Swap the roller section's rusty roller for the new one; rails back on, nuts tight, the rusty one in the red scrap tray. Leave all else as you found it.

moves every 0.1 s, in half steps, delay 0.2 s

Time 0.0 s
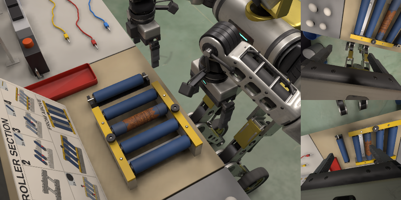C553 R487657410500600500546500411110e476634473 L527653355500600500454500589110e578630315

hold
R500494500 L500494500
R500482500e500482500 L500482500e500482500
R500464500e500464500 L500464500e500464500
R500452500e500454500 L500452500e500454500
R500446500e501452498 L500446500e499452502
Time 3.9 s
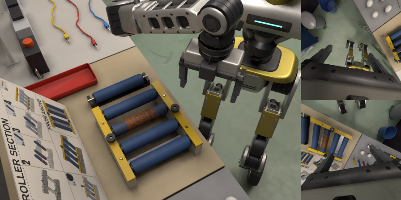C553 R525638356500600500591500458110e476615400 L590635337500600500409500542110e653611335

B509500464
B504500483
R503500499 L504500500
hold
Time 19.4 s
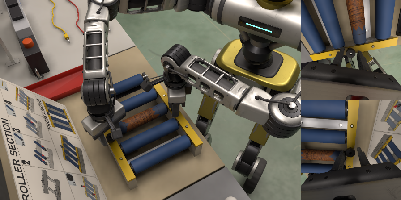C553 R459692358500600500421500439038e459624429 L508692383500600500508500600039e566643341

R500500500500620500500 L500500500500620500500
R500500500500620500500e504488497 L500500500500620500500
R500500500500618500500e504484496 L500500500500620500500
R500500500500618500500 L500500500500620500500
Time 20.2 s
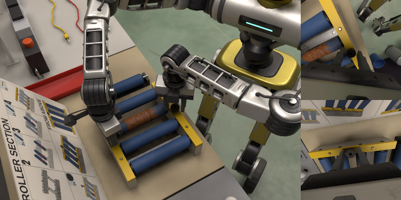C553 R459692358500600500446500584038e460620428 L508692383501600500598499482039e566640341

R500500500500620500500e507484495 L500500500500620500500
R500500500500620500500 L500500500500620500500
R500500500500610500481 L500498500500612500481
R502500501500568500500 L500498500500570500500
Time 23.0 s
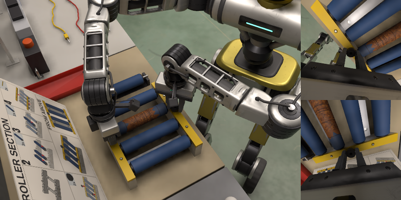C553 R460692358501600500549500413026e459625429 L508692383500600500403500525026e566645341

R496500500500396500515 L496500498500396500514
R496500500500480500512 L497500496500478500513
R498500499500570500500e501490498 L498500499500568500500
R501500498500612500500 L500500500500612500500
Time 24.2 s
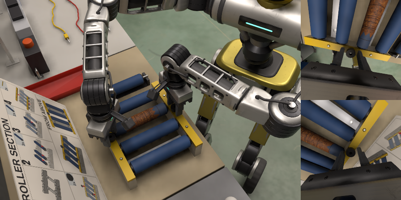C553 R459692358501600500458500409038e459624429 L508692383500600500463500593039e566643341

R500500500500620500500 L500500500500620500500
R500500500499620502500 L500500500500620500500
R500500500499620502500e503488499 L500500500500620500500
R500500500500620500500e504486497 L500500500500620500500
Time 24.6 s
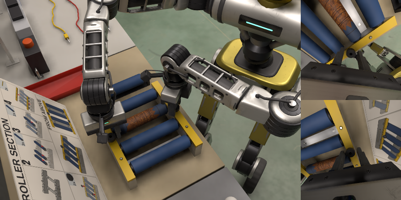C553 R459692358500600500406500465038e459623429 L508692383500600500539500592039e566642341

R500498500500620500500e504488497 L500500500500620500500
R500500500500622500500e504490497 L500500500500620500500
R502500501500622500500 L500500500500620500500
R500500500500620500500 L500500500500620500500
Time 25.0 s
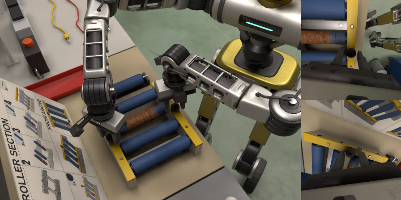C553 R459692358499600500414500551038e459621428 L508692383500600500596500527039e566641341

R500500500500620500500 L500500500500620500500e501490498
R500500500500620500500 L500500500500620500500e501490498
R500500500500620500500 L500498500500620500500e500494500
R500500500500620500500 L500500500500622500500e500496500
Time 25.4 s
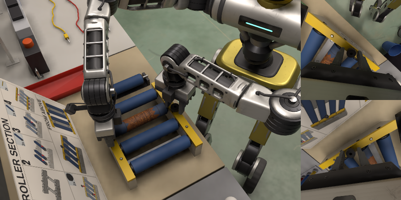C553 R459692358499600500487500599038e460619428 L508692383500600500582499442039e566639341

R500500500500612500500 L500502500500614500500e501494498
R500500500500570500500e506490496 L500500500500570500500e501498498
R500498500500526500500 L500498500500524500500
hold
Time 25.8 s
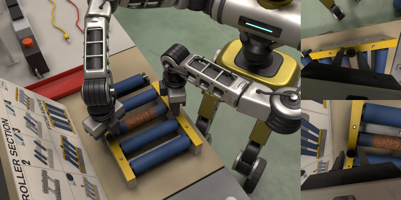C553 R459692358500600500567500574038e461617427 L508692383500600499507499400039e566638341

L500502500500500500500
R500502500
R500500500500500500481 L500500500500500500481
R500500500
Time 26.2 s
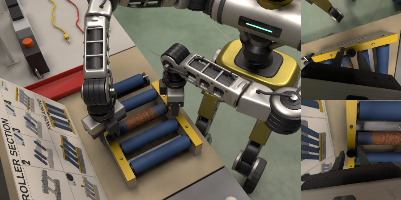C553 R459691358500600500575500566038e462616427 L508692383500600499496499400039e566638341

R500500500500490500500 L498500499500490500500
R498500499500448500500 L500500500500450500500
R498500499500406500500 L500500500500406500491
R500500500500386500500 L500500500500384500500
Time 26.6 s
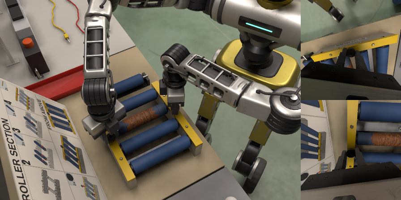C553 R459692358500600500570500571026e461616427 L508692383500600499504499400026e566638341

R500500500500380500490 L500500500500380500500e500500500
R500500500500380500500 L499500502500380500500e500498500
R500500500500380500500 L499500502500380500500
R500500500500380500500 L499498502500380500500
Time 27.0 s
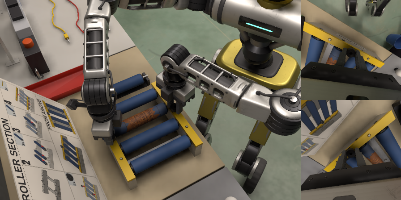C553 R459691358500600500494500600026e460618427 L508692383501600500577499436026e566639341

R500500500500382500500e496504503 L497498501499380502500
R499500502500382500500e497502501 L497498501499380502500
R499500502500380500500e498506504 L497498501500380500500
R499500502500380500500e498510504 L497500501500380500500
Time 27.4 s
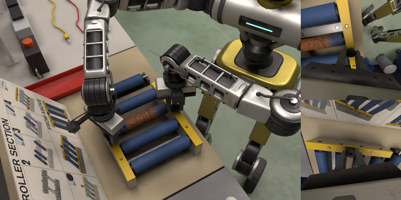C553 R459691357500600500419500558026e460621428 L508692383501600500598499520026e566640341

R499500502500380500500e498510504 L497500501499380502500
R497500501500380500500e497508501 L497498501499380502500
R496500503500380500500e497508501 L496498500499380502500
R496500503500382500500e497506501 L496498500499380502500
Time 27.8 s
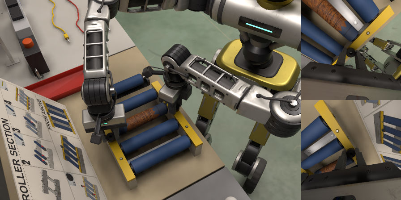C553 R459691357500600499404500473026e459622429 L508692383500600500546499589026e566641341

R496500503500382500500 L496498500500380500500
R496500503500380500500 L496498500499380502500
R496500503500380500500 L496498498499380502500
R495500502500382500500 L496498498500380500500
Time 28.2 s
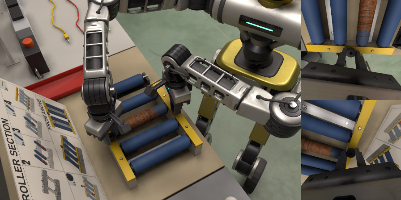C553 R460691357501600500460500408026e459624429 L508692383500600501460500592026e567642341

R495500502500382500500 L496498498500380500500e499504502
R495500502500380500500 L496498498500380500500e500502500
R495500502500380500500e500500500 L496498498498380499500
R496500500500382500500e501498498 L496498498498380499500
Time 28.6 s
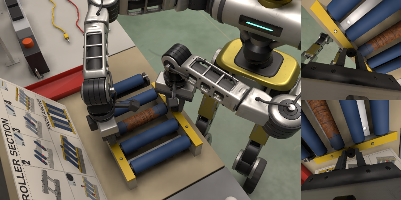C553 R460691358501600500546500411026e458626429 L508692383500600500404500526026e567645341

R496500500499398502515 L499500497500396500514
R496500500499478502512 L499500497500478500513
R498500499500566500500 L499500497500566500500
R501500498500610500500 L500498500500610500500
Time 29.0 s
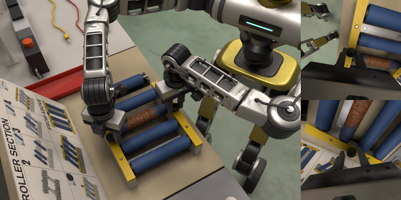C553 R459691358500600500594500467040e458626429 L508692383500600500412500453039e566646342

R503500499500620500500 L500498500500618500500
R500500500500620500500e502490501 L500500500500620500500
R500500500500620500500e503486499 L500502500500620500500
R500498500500618500500 L500500500500620500500
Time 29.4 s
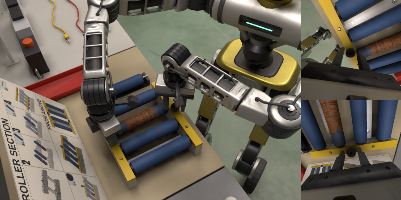C553 R459691358500600500543500410038e458626429 L508691383500600500404500529039e566645341

R500500500498618499500 L500498500500618500500e498486499
R500500500498620499500 L500500500500618500500e498486499
R500500500500620500500 L500500500500620500500e501490498
R500500500500618500500 L500500500500620500500e501492498
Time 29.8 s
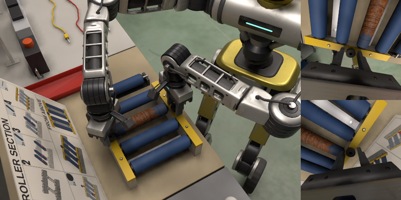C553 R459691358501600499457500410038e459624429 L508691383500600500462500592039e566643341

R500500500500618500500 L500500500500618500500e501492498
R500500500500620500500 L500500500500618500500
R501498498500620500500 L500500500500618500500
R500500500500618500500e504488496 L500500500500620500500
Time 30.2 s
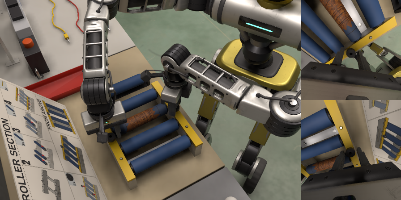C553 R459691358500600499403500476038e459623429 L508691383500600500548500588039e566641341

R500500500500618500500e504486496 L500500500500620500500
R500500500500618500500e504488496 L500500500500618500500
R500500500500618500500 L500500500500618500500
R500500500500620500500 L500500500500620500500e500490500
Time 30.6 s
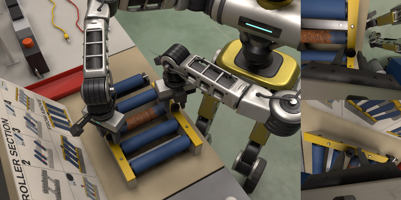C553 R459691358500600500420500560038e460621428 L508691383500600500598499518039e566641341

R500498500500620500500 L500498500500620500500
R500500500500618500500 L500500500500618500500
R500502500500618500500 L500502500500618500500
R500500500500620500500 L500500500500618500500
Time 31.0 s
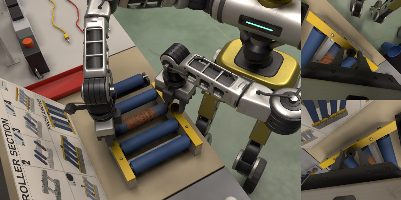C553 R459691358499600500496500600038e460618428 L508691383501600500576499435039e566639341

R502500501500620500500 L500500500500620500500
R500500500500618500500 L500500500500620500500
R500500500500610500481 L500500500500610500481e501492498
R500500500500570500500e506490496 L500500500500568500500e501492498
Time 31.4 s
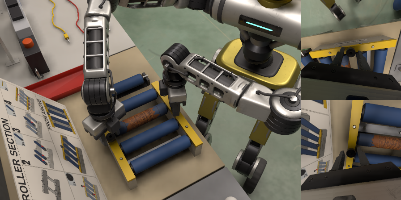C553 R459691358499600500567500574038e461616427 L508691383500600499510499400039e566639341

R497500501500516500500 L500500500500516500500e500496500
R497500501500454500500 L499500497500454500500e500500500
R497500501500406500500 L498500499500406500500e500502500
R497500501500384500490 L500500500500386500500e500504500
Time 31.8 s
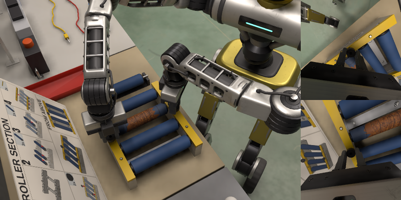C553 R459691358500600500593500536026e462615426 L508691383500600499464499407027e566638341

R497500501500382500500 L500500500500382500490e500504500
R497500501500382500500 L500500500500380500500e500504500
R497500501500382500500 L500500500500380500500e500504500
R497500501500380500500 L500500500500382500500e500504500
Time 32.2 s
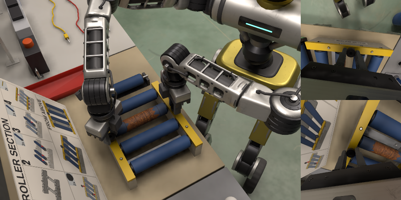C553 R459691358500600500545500589026e461617427 L508691383501600500535499406027e566638341

R497500501500380500500 L500500500500382500500e504504497
R497500501500382500500 L500500500500382500500e500504500
R497498501500382500500 L499500502500380500500
R499498502500382500500 L499500502500380500500
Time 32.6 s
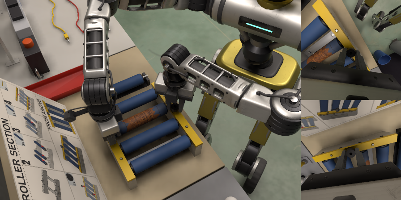C553 R459691358500600500459500591026e460620428 L508691383501600500595499468026e566639341

R499498502500382500500 L497500501499382502500
R499498502500380500500e499504502 L497500501500382500500
R497498501500380500500e499502502 L497500501500380500500e500500500
R497500501500382500500e497506501 L497500501499380502500
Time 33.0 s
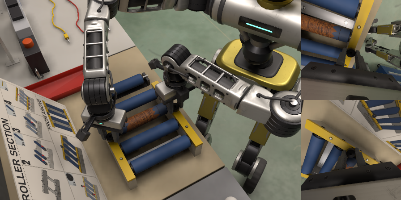C553 R459691357500600500401500516026e459622429 L508691383500600501579499562026e567641341

R497500501500382500500e497508501 L496500500500382500500
R497500501500380500500e499508502 L496500500500382500500
R497500501500380500500e499508502 L496500500499380502500
R497500501500382500500e499506502 L496500500499380502500
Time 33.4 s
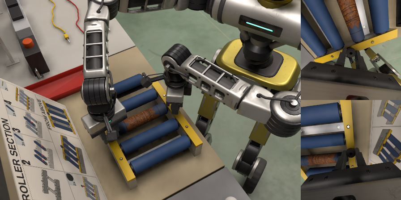C553 R460691357500600500425500434026e459623429 L508691383500600501502499600026e567641341

R497498501500382500500 L496500500500382500500
R497498501500382500500 L496500498500382500500
R497498501500382500500 L496498498499380502500
R497498501500380500500 L496498498497380501500
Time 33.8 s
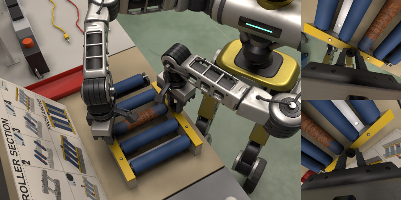C553 R459691358500600500493500400026e459625429 L508691383500600501431500573026e566643341

R497498501500380500500e500500500 L498496499500380500500
R497496501499380502500e499498502 L498496499500380500500
R498496499499388502500 L498496499500390500500
R498498499499430502500 L498496499500430500500
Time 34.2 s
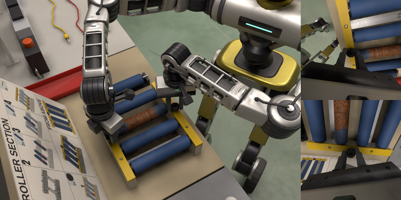C553 R459691358501600500573499431026e458626429 L508691383500600500400500492026e566646342

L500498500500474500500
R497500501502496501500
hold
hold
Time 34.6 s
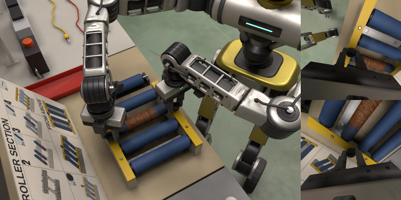C553 R459690358500600500598500478026e458627430 L508690383500600500418500442026e566647342

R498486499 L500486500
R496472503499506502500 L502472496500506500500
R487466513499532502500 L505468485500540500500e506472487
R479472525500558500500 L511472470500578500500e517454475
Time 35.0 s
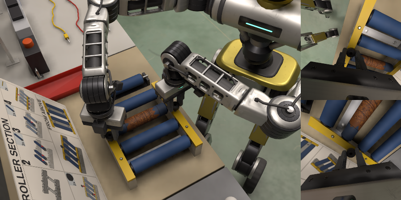C553 R459689358500600501598500479026e458626429 L508689383500600500418500443026e566646342

R471482532501570498500 L515480456500594500500e527460469
R466490537500574500500 L518490451500596500500e531480469
R464496540500574500500 L519498449500596500500e533494470
R464498540500572500500 L519498449500598500500e531498473
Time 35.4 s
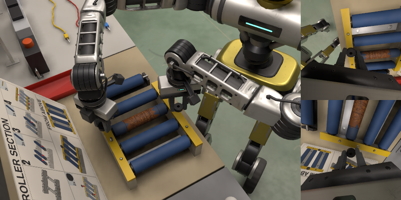C553 R454683363500600500580500440026e457624434 L511683376500600500400500495027e570639337

R464498540500572500500 L519496449500598500500e533496474
R463500542500572500500 L520500452498598499500
R463500542500572500500 L518504451498598499500
R462500541500572500500 L516502450498598499500
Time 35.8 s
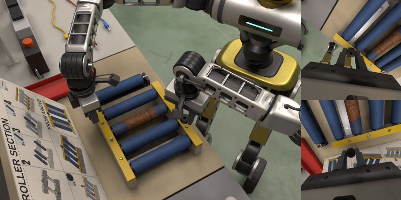C553 R446682372500600500537500407026e455623442 L515682365499600500422499563026e577638331

R463500539500572500500 L519500449500596500500
R464502540500572500500 L519500449500596500500
R464506540500572500500 L518504451501598498500
R464510540500572500500 L517510453498598499500
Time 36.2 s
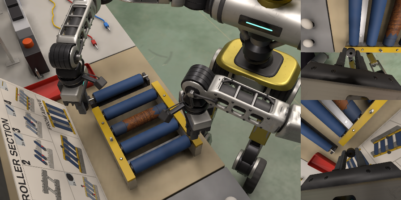C553 R438683381500600500484500401026e455624450 L519683354499600500483500599026e584638327

R467522535502572501500e501502521 L516522459498598499500e527502487
R476534526502572501500 L512534466500598500500e523508489
R487544513500572500500 L506542479500598500500e516516495
R495552506500566500500 L504552493500592500500e507522499
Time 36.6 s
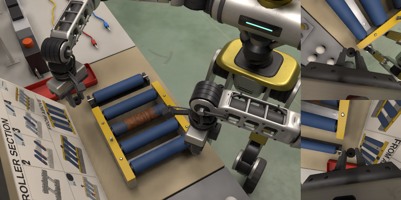C553 R430686389500600500435500424026e454625456 L522686345500600500553500585026e590639323

R498558499499542502500 L500560500499558502500
R500566500 L499566502
R500562500 L499560502500502500500e502540505
R500554500 L499554502
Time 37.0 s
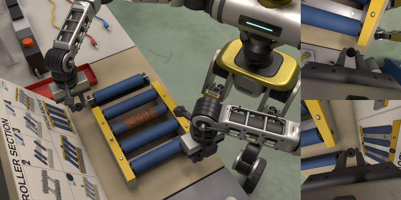C553 R429698390500600500411500454026e454628456 L523698343500600500589500547026e593643323

R501540498 L498542499
R501528498 L500530500
R500516500 L502516501
hold
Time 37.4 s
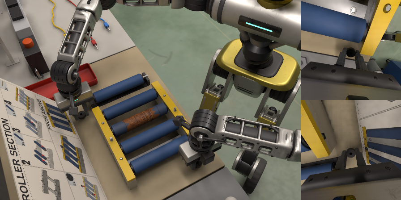C553 R429709390500600500411500454026e454632454 L523709343500600500589500547026e593650324

hold
R500500500500500500515 L500500500500502500515
R500500500500500500511 L500500500500502500511
hold
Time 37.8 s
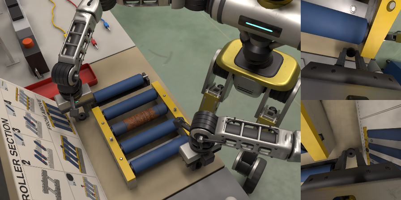C553 R429710390500600500411500454026e454633454 L523710343500600500588500547026e593651324

hold
R500496500 L500496500
R500472500 L500474500
R500444500 L500446500
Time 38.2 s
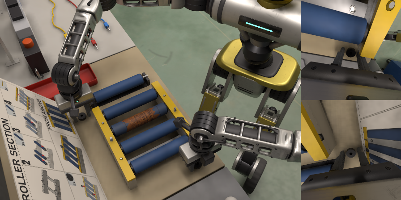C553 R429710390500600500411500454037e454633454 L523710343500600500589500546037e593651324

R500422500 L500422500
R503412499 L498412504
R519412480e504466493 L490414524
R539424457501500498500e503466472 L481424555
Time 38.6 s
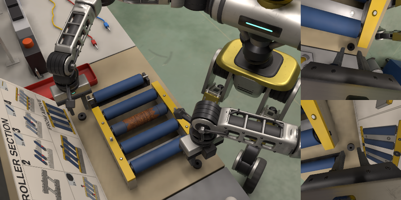C553 R429697390499600500411499454037e454630456 L523697343500600500589500546037e593647323

R564454429e503474448 L470454588
R581486409e505482427 L458482611
R587502402e511488416 L455500623
R587504405 L456504619
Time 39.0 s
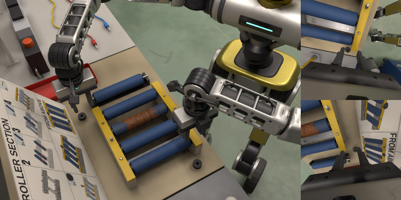C553 R440684379500600500411500454037e455623451 L518684357500600500589500546037e585639326

R573516420 L464518598
R554532440 L472530573e459508542
R529542468 L485540539
R510542489 L496542512
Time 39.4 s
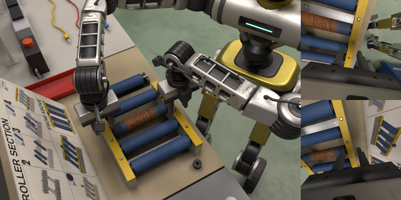C553 R457686360500600501411500454037e458622433 L509686380500600500589500546037e569640338

R500536500 L501538498
R497528501 L501528498
R499514502
R500504500500500500476 L500504500500500500476
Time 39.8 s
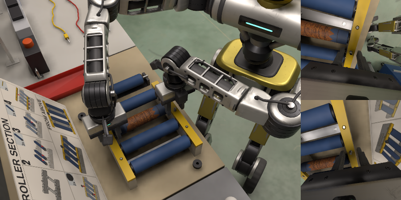C553 R459694358500600500411500454037e459625428 L508695383500600500589500546037e566643341

R500500500
hold
hold
hold
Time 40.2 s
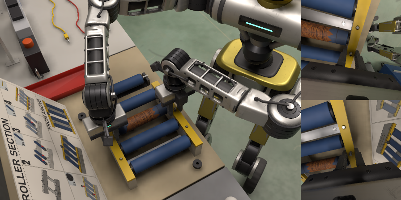C553 R459696358500600500411500454023e459626428 L508696383500600500589500546023e567644341

hold
R500490500 L500488500
R500478500 L500476500
R500462500 L500464500
R498456499 L503458495
R486462493 L516462463
R470474485 L532472427
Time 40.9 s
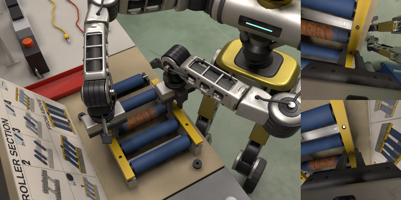C553 R459692358500600500411500454023e459624429 L508691383500600500589500546023e566642341

R458488477 L542484402
R456500476 L544494394
R462516481 L543500401e571496451
R473528487 L538500414
